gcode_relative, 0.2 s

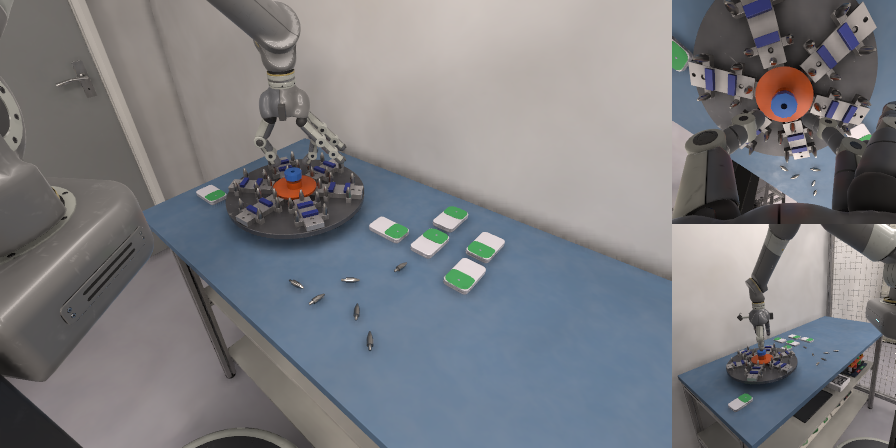R 622 -114 148, 0 1 -100, 20 -98 -1, 51, tips 0 -38 176, 30 125 157, 0 36 178, -30 121 161. Base. Camera -147 -376 556, 78 16 -61, 17 -98 -5

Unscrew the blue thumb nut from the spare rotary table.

G91 G1 X3.7 Y0.2 Z0.0 A-0.4 B0.0 C-0.6 S51.7
M100 (ring) 0.0 1.5 -2.0
